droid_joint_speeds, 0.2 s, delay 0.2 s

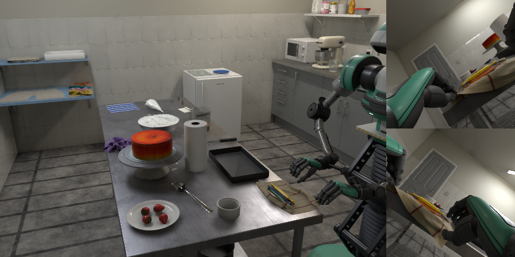R joints 16 40 -76 101 -80 -63 117, 420 -76 866, 81 12 -57, 57 9 82, 28, tips 15 25 125, 21 68 125, 4 68 125, -12 69 121, -28 71 109. L joints -22 -3 -7 100 -24 16 19, 451 110 869, 80 -16 -58, -57 11 -82, 0, tips 14 -45 124, 21 -51 126, 3 -50 126, -12 -47 122, -28 -49 109. Torso joints 355. Base. Camera 1301 1046 1594, -31 -89 -34, -94 33 -1

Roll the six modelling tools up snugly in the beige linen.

[0.00, 0.00, 0.00, 0.00, 0.00, 0.00, 0.00, 0.71, 0.000, 0.000, 0.000, 0.000, 0.000, 0.000, 0.000, 0.000, 0.000, 0.000, 0.000, 0.000, 0.000, 0.000, 0.000, 0.00, 0.00, 0.00, 0.00, 0.00, 0.00, 0.00, 1.00, 0.000, 0.000, 0.000, 0.000, 0.000, 0.000, 0.000, 0.000, 0.000, 0.000, 0.000, 0.000, 0.000, 0.000, 0.000, 0.000, 0.000, 0.000, 0.00]
